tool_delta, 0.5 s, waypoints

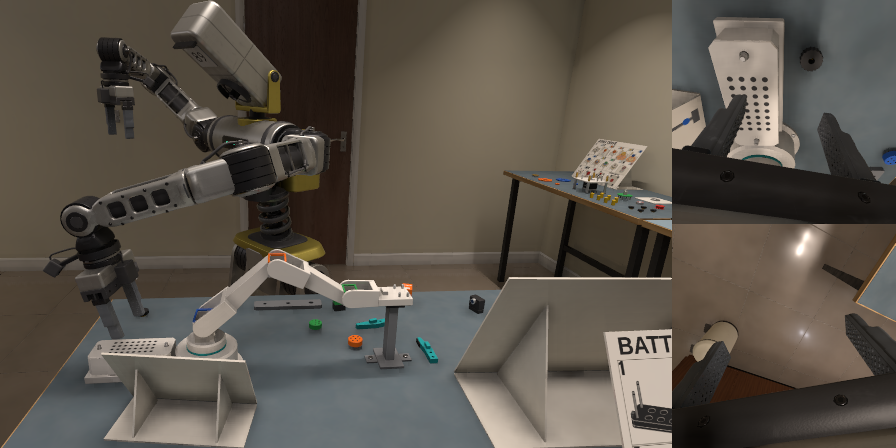R -582 131 1244, 0 100 0, 71 0 -70, 110. L -374 427 754, 23 97 4, 7 -5 100, 69. Base. Camera 513, 1 28 96, 100 -4 0

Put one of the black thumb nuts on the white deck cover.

R500500500 L546624502508515570481 B500500500
